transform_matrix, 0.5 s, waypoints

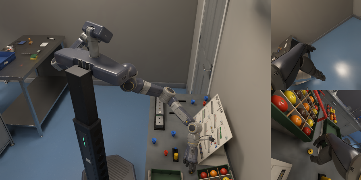R 35 -706 905, 0 1 -100, -94 -35 0, 38, tips 15 20 124, 24 74 126, 6 73 125, -10 40 66, -21 39 60. L 425 449 1185, 0 0 -100, -82 -57 0, 96, tips 15 12 123, 21 -106 124, 4 -106 125, -13 -107 122, -28 -104 102. Base. Camera -813 -926 2023, 67 49 -56, 58 -81 -2
right matrix: 0.346 -0.938 0.001 0.035 -0.938 -0.346 0.006 -0.706 -0.005 -0.003 -1.000 0.905; gripper: 0.038; thumb: 0.015 0.020 0.124; index: 0.024 0.074 0.126; middle: 0.006 0.073 0.125; ring: -0.010 0.040 0.066; little: -0.021 0.039 0.060
left matrix: 0.570 -0.822 0.000 0.425 -0.822 -0.570 -0.005 0.449 0.004 0.002 -1.000 1.185; gripper: 0.096; thumb: 0.015 0.012 0.123; index: 0.021 -0.106 0.124; middle: 0.004 -0.106 0.125; ring: -0.013 -0.107 0.122; little: -0.028 -0.104 0.102
base: 0.000 0.000 0.000

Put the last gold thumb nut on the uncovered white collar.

right matrix: 0.338 -0.941 -0.002 0.032 -0.941 -0.338 -0.001 -0.709 0.000 0.002 -1.000 0.866; little: -0.022 0.039 0.060
left matrix: 0.570 -0.822 0.000 0.426 -0.822 -0.570 -0.005 0.450 0.004 0.003 -1.000 1.184
